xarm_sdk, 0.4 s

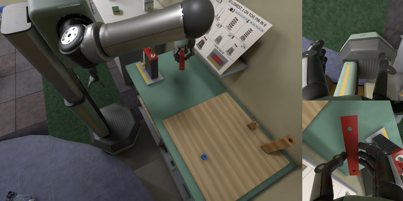R 549 -173 1107, 1 1 -100, -85 52 0, 24, tips 0 -22 144, 23 20 146, 0 20 146, -23 20 146. L -21 364 471, -17 -12 -98, 96 -25 -13, 126, tips 0 76 145, 23 -74 147, 0 -74 147, -23 -74 147. Base. Camera 103 -677 1701, 23 46 -86, 91 -42 2
right.set_servo_cartesian([549.3, -173.0, 1107.3, -179.9, 0.5, -121.3])
right.set_gripper_position(165)
right.move_thumb(0.0, -21.8, 143.6)
right.move_index(23.0, 20.2, 145.9)
right.move_middle(0.0, 20.3, 146.1)
right.move_ring(-23.0, 20.1, 146.0)
left.set_servo_cartesian([-20.9, 364.3, 470.6, -172.2, 9.3, 76.8])
left.set_gripper_position(850)
left.move_thumb(0.0, 75.7, 144.9)
left.move_index(23.0, -74.1, 146.5)
left.move_middle(0.0, -74.1, 146.5)
left.move_ring(-23.0, -74.1, 146.5)
base.move(0.0, 0.0, 0.0)

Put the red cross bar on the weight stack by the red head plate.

right.set_servo_cartesian([523.0, -73.5, 1157.4, -179.8, 0.3, -105.5])
right.set_gripper_position(64)
right.move_thumb(0.0, -1.4, 135.5)
right.move_index(23.0, 7.8, 141.9)
right.move_middle(0.0, 9.9, 142.8)
right.move_ring(-23.0, 7.4, 141.3)
left.set_servo_cartesian([-20.6, 364.3, 470.6, -172.2, 9.3, 76.7])
base.move(0.0, 0.1, 0.0)
